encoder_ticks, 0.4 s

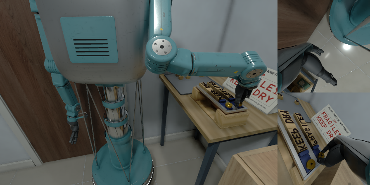R joints -48 -8 85 99 75 -58 -43, -117 -578 901, 0 0 -100, 65 -76 0, 10, tips 15 30 124, 15 64 126, 6 45 62. L joints -9 4 -8 22 -7 -30 28, -74 278 542, -82 -3 -57, -54 -29 79, 96, tips 15 12 123, 21 -106 124, 4 -106 125. Torso joints 419. Base. Camera -648 -204 1268, 85 8 -52, 8 -100 -3
1500,1962,3015,3177,2900,1386,1554,10,15,30,124,15,64,126,6,45,62,1949,2097,1952,2301,1972,1701,2368,96,15,12,123,21,-106,124,4,-106,125,419,0,0,2048

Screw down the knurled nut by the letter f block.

1499,1962,3014,3180,2900,1385,1553,15,15,26,124,15,67,126,6,45,62,1949,2097,1952,2301,1972,1701,2368,96,15,12,123,21,-106,124,4,-106,125,419,0,0,2048
